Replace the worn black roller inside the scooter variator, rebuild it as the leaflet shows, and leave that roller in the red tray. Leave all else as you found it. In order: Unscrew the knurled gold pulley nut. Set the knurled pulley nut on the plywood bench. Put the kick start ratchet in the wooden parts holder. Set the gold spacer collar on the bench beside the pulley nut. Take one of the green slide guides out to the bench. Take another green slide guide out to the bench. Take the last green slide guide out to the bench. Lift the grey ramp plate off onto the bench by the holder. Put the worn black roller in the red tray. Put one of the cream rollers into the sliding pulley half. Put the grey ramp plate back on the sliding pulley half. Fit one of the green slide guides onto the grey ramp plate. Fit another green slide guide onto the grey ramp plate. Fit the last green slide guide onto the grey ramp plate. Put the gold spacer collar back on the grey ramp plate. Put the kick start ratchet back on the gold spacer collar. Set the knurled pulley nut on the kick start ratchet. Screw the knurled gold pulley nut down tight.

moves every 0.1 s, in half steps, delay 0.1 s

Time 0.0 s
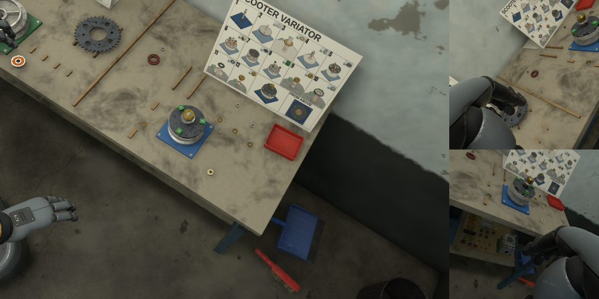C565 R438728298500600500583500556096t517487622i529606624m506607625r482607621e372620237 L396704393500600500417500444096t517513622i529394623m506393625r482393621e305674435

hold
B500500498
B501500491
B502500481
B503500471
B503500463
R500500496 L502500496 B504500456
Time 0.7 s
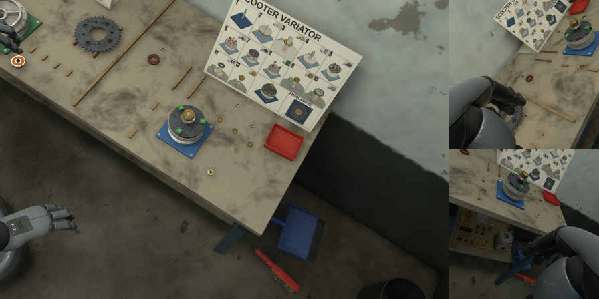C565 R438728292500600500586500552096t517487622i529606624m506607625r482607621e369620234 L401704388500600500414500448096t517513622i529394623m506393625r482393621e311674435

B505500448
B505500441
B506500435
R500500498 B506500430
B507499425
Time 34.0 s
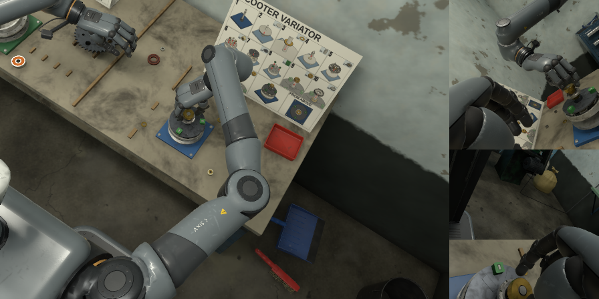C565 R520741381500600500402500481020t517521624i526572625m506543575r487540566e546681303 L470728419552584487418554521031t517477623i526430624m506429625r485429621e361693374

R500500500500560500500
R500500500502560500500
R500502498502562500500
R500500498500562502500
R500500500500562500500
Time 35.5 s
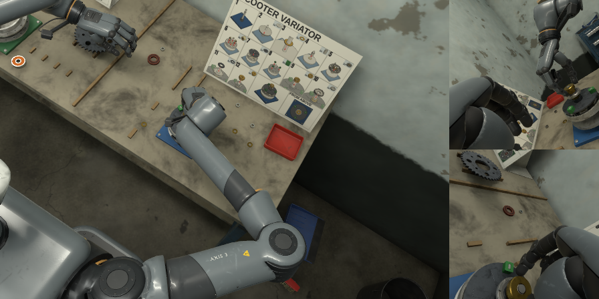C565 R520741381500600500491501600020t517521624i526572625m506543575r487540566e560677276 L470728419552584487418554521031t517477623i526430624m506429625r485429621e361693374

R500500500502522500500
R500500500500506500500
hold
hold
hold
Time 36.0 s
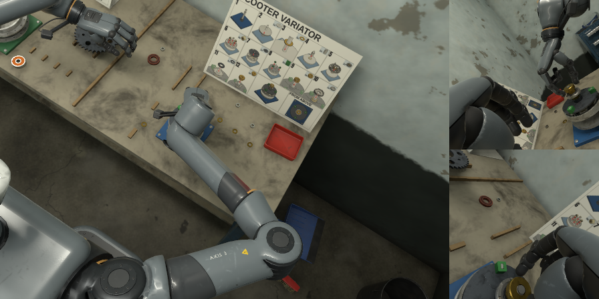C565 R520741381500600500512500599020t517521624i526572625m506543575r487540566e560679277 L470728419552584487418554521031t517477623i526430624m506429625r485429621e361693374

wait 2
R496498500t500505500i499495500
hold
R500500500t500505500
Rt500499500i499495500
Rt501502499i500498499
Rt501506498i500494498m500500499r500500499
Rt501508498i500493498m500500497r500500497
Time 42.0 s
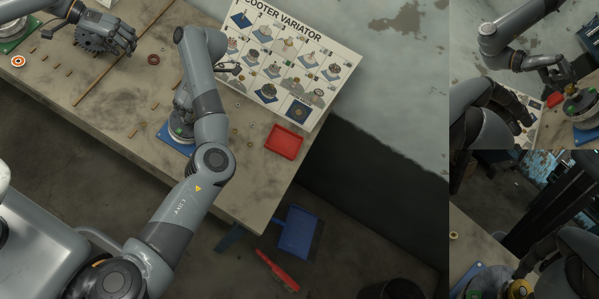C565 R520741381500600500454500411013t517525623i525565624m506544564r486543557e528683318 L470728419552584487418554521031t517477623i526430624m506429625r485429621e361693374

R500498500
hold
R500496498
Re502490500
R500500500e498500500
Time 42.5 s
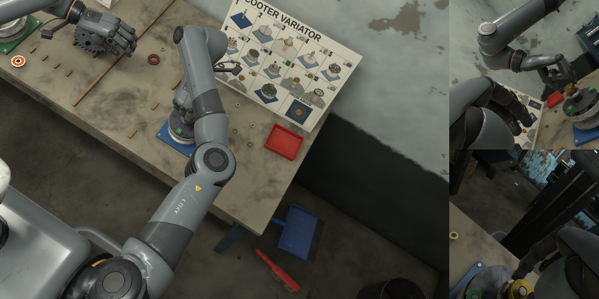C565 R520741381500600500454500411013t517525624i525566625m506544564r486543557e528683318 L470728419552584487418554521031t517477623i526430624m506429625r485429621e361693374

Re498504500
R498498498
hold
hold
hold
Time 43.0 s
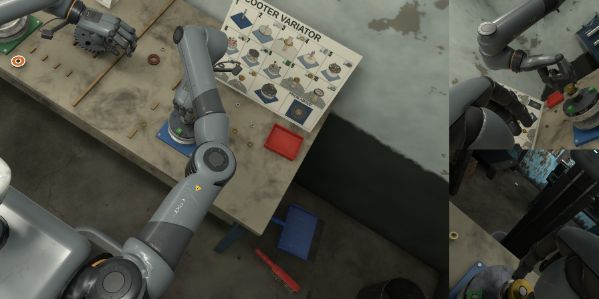C565 R520741381500600500454500411013t516525624i525566625m506544564r486543557e528682318 L470728419552584487418554521031t517477623i526430624m506429625r485429621e361693374

hold
hold
hold
hold
hold
R500500498
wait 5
Rt501506499i500494499
Rt500501500i500499500
Rt500499500i500501500
R500500500t500499500i500502500
Rt500499500i500502500
Rt500498500i500503500
Rt500497500i500503500
Rm500500501r500500501
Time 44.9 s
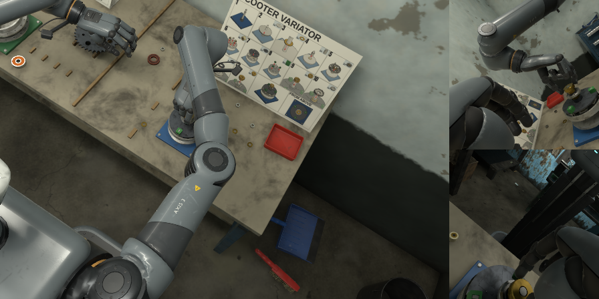C565 R520741381500600500454500411018t516522624i526569625m506544564r486543557e528682318 L470728419552584487418554521031t517477623i526430624m506429625r485429621e361693374

Rm500499505r500499505
Rt501500500i500501500m500500506
Rm500500506r500499505
Rm500500506r500499505
Rm500500505
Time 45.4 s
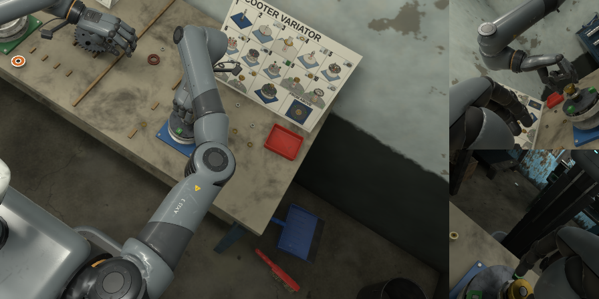C565 R520741381500600500454500411020t517521624i526571625m506544570r487542562e528682318 L470728419552584487418554521031t517477623i526430624m506429625r485429621e361693374

Rr500499503
hold
hold
Rr500500501
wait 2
Ri500501500
Rt500495501i501507502m500500507
Rt500484502i502519502m500508528
Rt500473499i502525500m500535545
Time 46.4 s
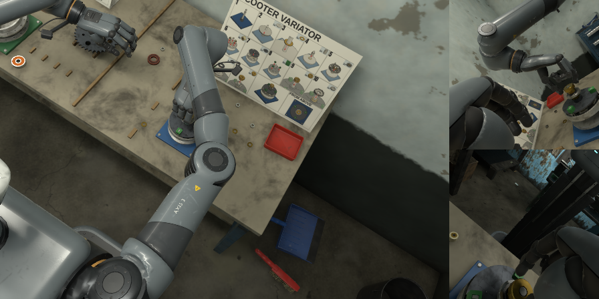C565 R520741381500600500454500411022t517520624i526573626m506544576r487540567e528682318 L470728419552584487418554521031t517477623i526430624m506429625r485429621e361693374

Rt500472497i502524497m500559540
Ri502517496m500547522
Rm500534506
Rm500514500
hold
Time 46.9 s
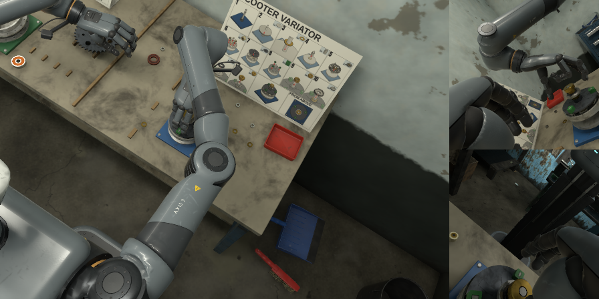C565 R520741381500600500454500411096t517488622i529605624m506599625r487540567e528682318 L470728419552584487418554521031t517477623i526430624m506429625r485429621e361693374

R498500500500502500500t500502501i499492502m500495500
R496500500500512500500t500508502i499486502m500489500e504490498
R496502500500524500500t500511502i498484501m500489500e513486493
R498500500500530500500t500513501i499489500m500488500e517490489
R500500500500534500500i499490500m500488500
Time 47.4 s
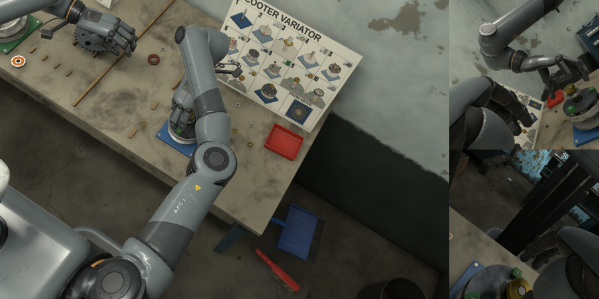C565 R520741381500600500446500416084t517493623i528592625m506596625r487540567e529681318 L470728419552584487418554521031t517477623i526430624m506429625r485429621e361693374

R502498500500548500500i499489500m500488500
R500500498500564502500t500505499i500496500m500490500
R500500498502574500500t500509500i500496500m500495500e560502451
R500500498502578500500t500510500i500498500m500496500e563506439
R500500498500580502500t500498500i500499500m500499500e560508433
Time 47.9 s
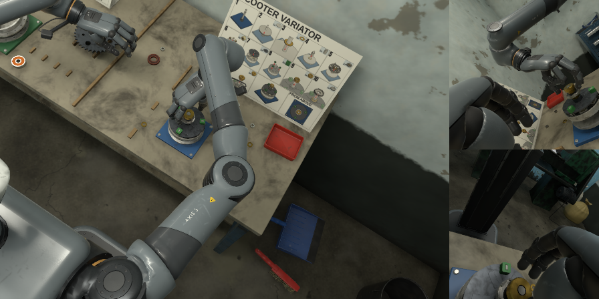C565 R520741381501600500412500452057t517507624i527581625m506580625r487540567e539681310 L470728419552584487418554521031t517477623i526430624m506429625r485429621e361693374

R500500498500582502500t500509499i499492499m500492498r500500498e558504430
R500500500502582502500t500501500i500499500m500499500r500499500e554496426
R500500500502580500500t500503499m500501500r500500501
R502498498500580500500t500501500r500500501
R500500498500580502500
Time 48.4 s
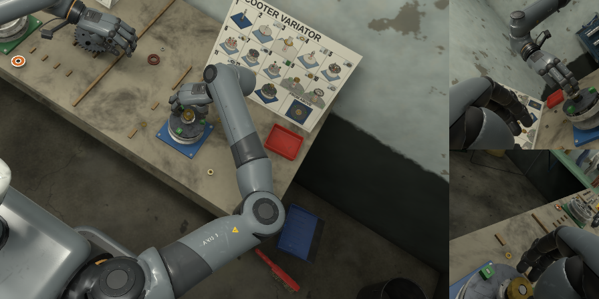C565 R520741381500600500403501526047t517513624i526577625m506577624r487540567e554681292 L470728419552584487418554521031t517477623i526430624m506429625r485429621e361693374

R500502500502582500500
R500500500502582498500e520464451
R500498498502576500500e513468465
R498498500502570500500e508476477
R498500500502572500500e505498484
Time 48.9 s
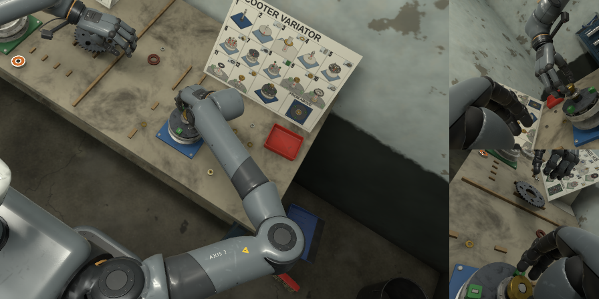C565 R520741381500600499447501585047t517515624i526578625m506579624r487540567e560674278 L470728419552584487418554521031t517477623i526430624m506429625r485429621e361693374

R498500500502574500500e503520492
R498502500502578500500e500528502 Le500504500
R498500502502580500500
R498500500500580498500
R500500500500582498500
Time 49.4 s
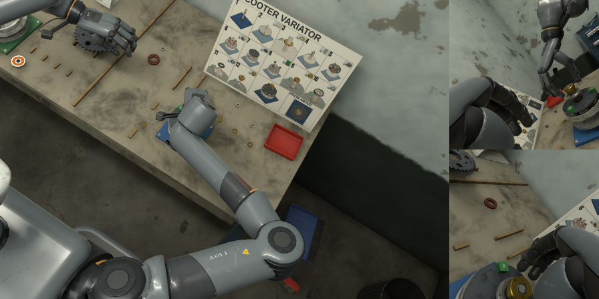C565 R520741380499600500515500599047t517515624i526578625m506579624r487540567e560678277 L470728419552584487418554521031t517477623i526430624m506429625r485429621e361693374

R500500502500582498500e478520552
R500500500498580498500e471516562
R500500500498578498500e469518560
R500500500498572498500e465520557
R498498500498558498500e470514546
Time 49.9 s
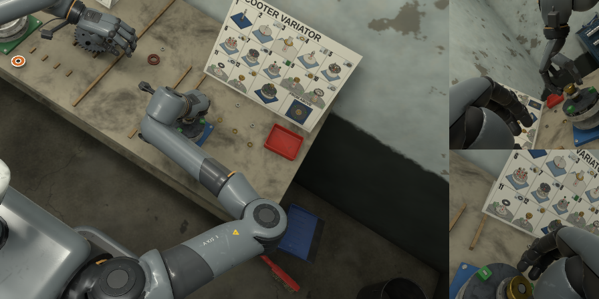C565 R520741381499600501578500562047t517515624i526578625m506579624r487540567e554684291 L470728419552584487418554521031t517477623i526430624m506429625r485429621e361693374

R498500500498542500500
R500500498498526500500
hold
hold
hold
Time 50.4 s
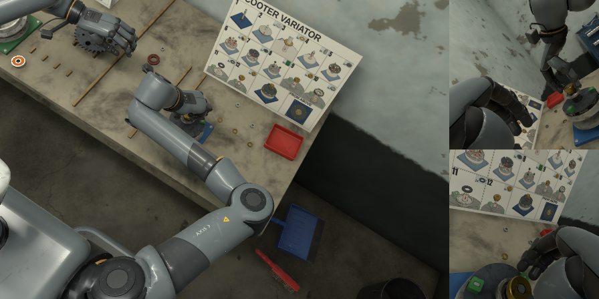C565 R519741381499600500595501532047t517515624i526578625m506579624r487540567e549687298 L470728419552584487418554521031t517477623i526430624m506429625r485429621e361693374

Rt500502500i500498500m500499500
Rt500506500i499495500m500495500
hold
Rt500505500i499494500m500495500
Rt500505500i499494500m500495500
Rt500504500i499494500m500495500
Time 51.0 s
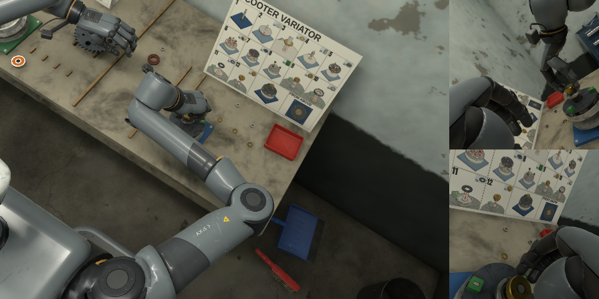C565 R519741380499600500595501532035t517521624i526572625m506573624r487540567e549686298 L470728419552584487418554521031t517477623i526430624m506429625r485429621e361693374

Rt500505500i499494500m500495500
Rt500505500i500499500m500495500
Rt500500499m500495500
Rm500495500
Rt500505499i500495499m500499499
Rt501511498i499492498m500497498r500500497
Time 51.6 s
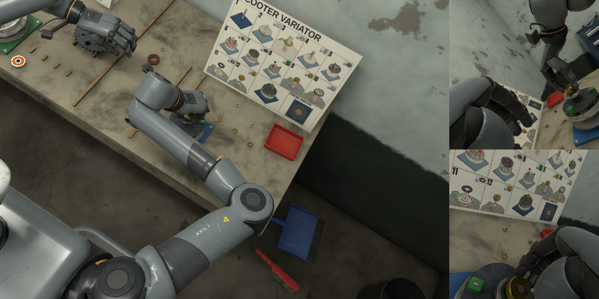C565 R519741380500600500595500532027t517524623i526569625m506566625r487540567e549686298 L470728419552584487418554521031t517477623i526430624m506429625r485429621e361693374

R498500500t501514498i499492498m500496498
Rr500500497
Ri499492498r500500497
R500500500500498500500t501512497m500495498r500500497
R500500500500488500500t501513497i499491498r500500497
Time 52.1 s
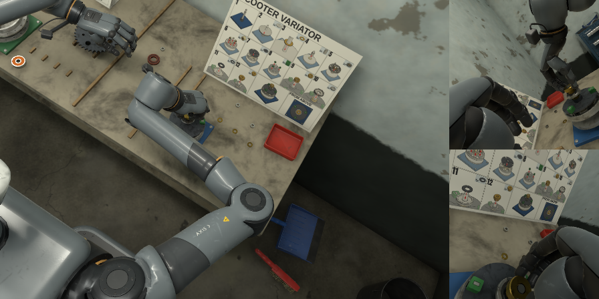C565 R519741380499600500595501533024t517526624i525568625m506566624r487540563e549686298 L470728419552584487418554521031t517477623i526430624m506429625r485429621e361693374

R500500500502476500500t502513497r500500497
R500500500502462500500
R500500500500452500500r500501497
R500500500500446500500e525480462
R500500500500442500500
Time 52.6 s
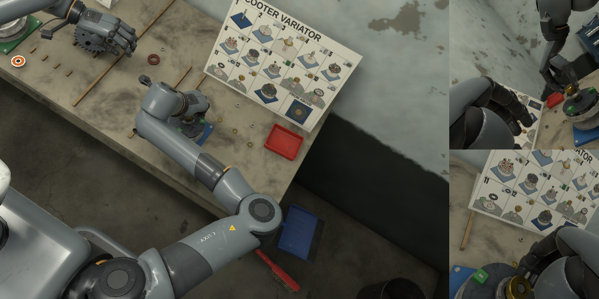C565 R520741380500600500580500560024t517526624i525568625m506566624r487541558e553685292 L470728419552584487418554521031t517477623i526430624m506429625r485429621e361693374

R498500500500440500500r500501499
R498500500500440500500
R498500500502440500500
R498500500502440502500e515480463
R498500500500440502500t501514497r500501499e510476473
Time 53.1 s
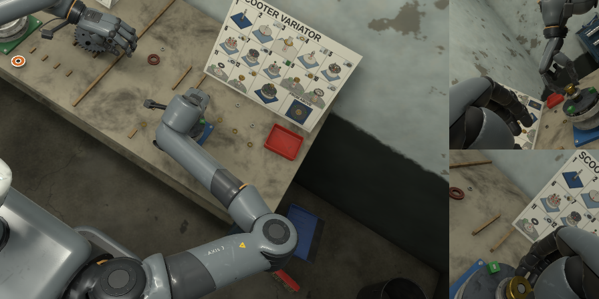C565 R520741380500600500535500594024t517526624i525568625m506566624r487542557e559681281 L470728419552584487418554521031t517477623i526430624m506429625r485429621e361694374

R498500500500442500500t502514496i499490497m500494498e508478479
R498500500500442500500t502516496i499489497m500493498e505478484
R498500500500440500500e505474492
R498500500500440502500
R498500498500440502500
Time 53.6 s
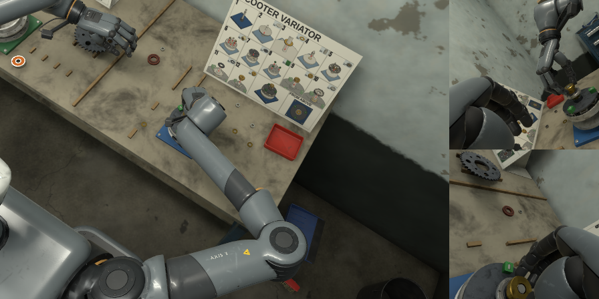C565 R520741381500600500480500598024t516526624i525568625m506566624r486543556e560674276 L470728419552584487418554521031t517477623i526430624m506429625r485429621e361693374

R498502498500440500500
R498502500500440498500
R498502498500440500500
R498502498500440500500
R496502498500440500500
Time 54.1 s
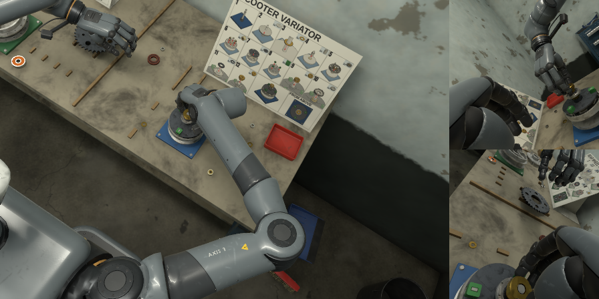C565 R520741381500600500431500573024t516526624i525568625m506565624r486543556e559672280 L470728419552584487418554521031t517477623i526430624m506429625r485429621e361693374

R496500498498440500500
R498500498498438500500
R498502498500438500500
R498502498500440500500e472512550
R498502498498440500500
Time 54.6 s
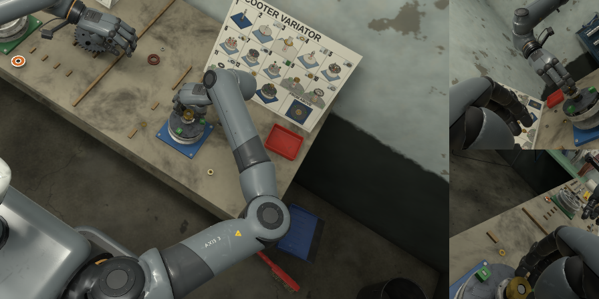C565 R520741381499600501403499524024t516526624i525567625m506565624r486543556e555679290 L470728419552584487418554521031t517477623i526430624m506429625r485429621e361693374

R498502498498440498500
R498502498498440498500
R498502496500440498500
R500502496500440498500
R500502498498444498500t503517496i499492498m500495498
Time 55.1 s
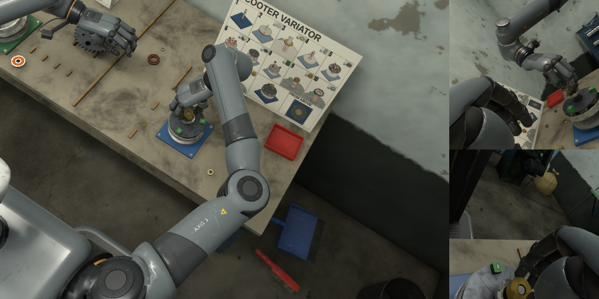C565 R520741381499600501405499469024t516525624i525566625m506565624r486543556e545681304 L470728419552584487418554521031t517477623i526430624m506429625r485429621e361693374

R500500498498452498500e458494543
R500502498498462498500e468492528
R500502496500474498500
R500502496500488498500
hold
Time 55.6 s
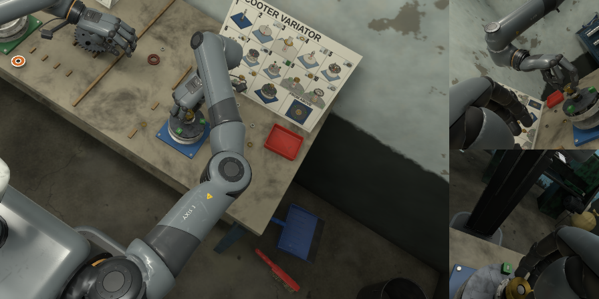C565 R519741381499600501422499438024t517525624i525566625m506564624r486543556e536681313 L470728419552584487418554521031t517477623i526430624m506429625r485429621e361693374

hold
R502502498498500498500
hold
hold
R500500500500500500500
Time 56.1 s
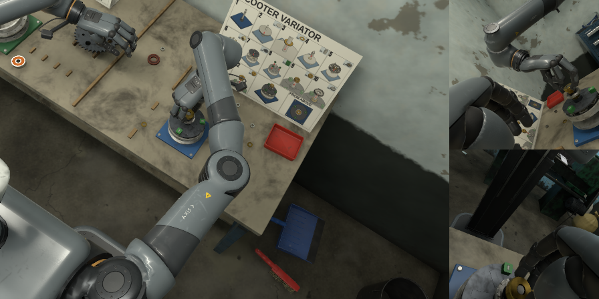C565 R519741381499600500422499437024t517525624i525567625m506564624r486543556e535681314 L470728419552584487418554521031t517477623i526430624m506429625r485429621e361693374

hold
hold
hold
R500500500500500500500
hold
hold
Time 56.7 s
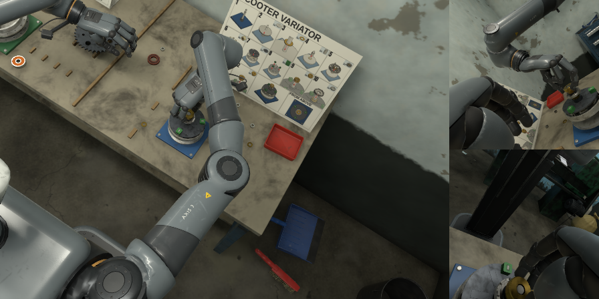C565 R519741382498600500423498437024t518525624i525567625m506564624r486543556e535681314 L470728419552584487418554521031t517477623i526430624m506429625r485429621e361693374

hold
Rt501515496i499493498m500497498
Rt500506499i500497500m500499500
Rt500499500i500501500m500501500
Ri500501500m500501500
Rt500498500i500502500m500502500
R500500500t500498500i500502500m500502500
Rt500496500i500504500m500505500r500500501
Rt500492499i501508499m500509500r500499505
Rt500495500i501507500m500509501
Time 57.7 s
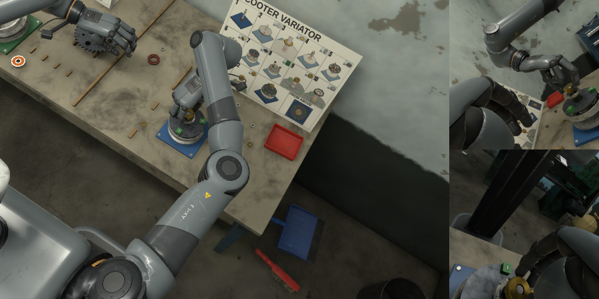C565 R519741382498600500423499437031t518521624i526570625m506568624r486543556e535681314 L470728419552584487418554521031t517477623i526430624m506429625r485429621e361693374

Rr500499505
Rt499500500r500499505
Rm500501500r500499505
Rr500499504
R500498498500510498500
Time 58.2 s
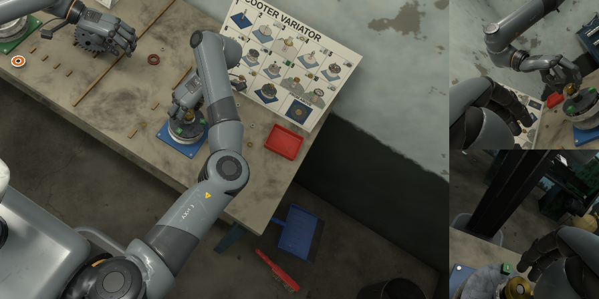C565 R519741382498600500423499437044t517516624i526577625m506577625r487541564e535681314 L470728419552584487418554521031t517477623i526430624m506429625r485429621e361693374

R502498496500522496500
R502500496500530498500
R502500498500534500500
R500500500500546502500
R500500500500562502500e546496452
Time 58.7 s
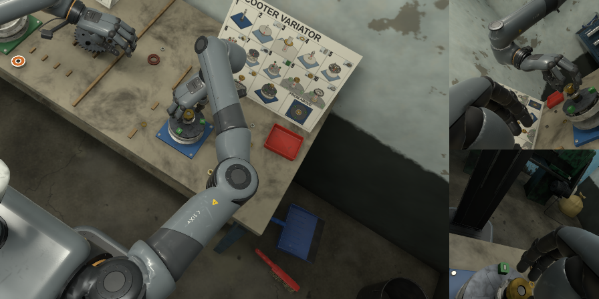C565 R520741381500600500411500454044t517517624i526577625m506577625r487541566e540681309 L470728419552584487418554521031t517477623i526430624m506429625r485429621e361693374

R502500498500576500500e555492438
R502498498500582500500e554490428
R500500496500586502500e550488424
R500498498502586502500e544480425
R500502498502586500500e536472433
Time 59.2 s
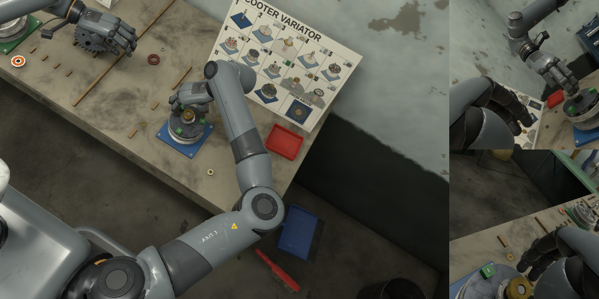C565 R520741381500600499402500522044t517516624i526577625m506577625r487541566e553679293 L470728419552584487418554521031t517477623i526430624m506429625r485429621e361692374

R500500500500586500500
R500500500500582500500
R498500500502574500500
R498500500502572500500e510494471
R498500498502574500500e510530475
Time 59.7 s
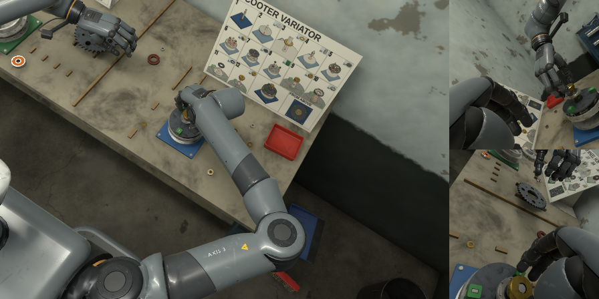C565 R520741381500600499445501584044t517516624i526577625m506577625r487541566e559670279 L470728419552584487418554521031t517477623i526430624m506429625r485429621e361693374

R498500500502578500500e505536486 Le500502500
R500502500502582500500
R498498502502584498500
R498500502500586498500
R500500502500588498500e480524551
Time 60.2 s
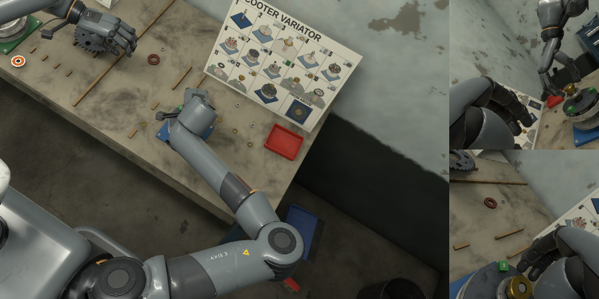C565 R520741380499600500516500599044t517516624i526577625m506577625r487541566e560678277 L470728419552584487418554521031t517477623i526430624m506429625r485429621e361693374

R502502502500588498500e475520558
R502500502500584498500e469522562
R500500500498578498500e467514562
R500500498498570498500e465504559
R500500498498556498500e470506546
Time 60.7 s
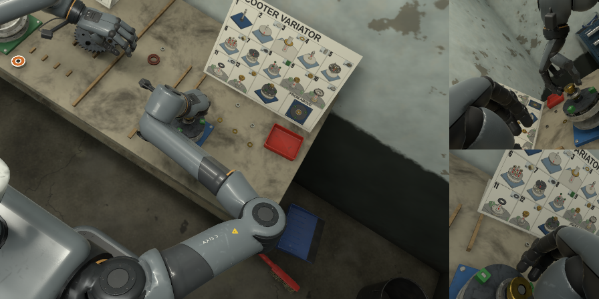C565 R519741381498600501581501559044t517516624i526577625m506577625r487541566e553684291 L470728419552584487418554521031t517477623i526430624m506429625r485429621e361693374

R500498500498536498500
R500500500498518498500
hold
hold
Rt500501500i500498500m500499500
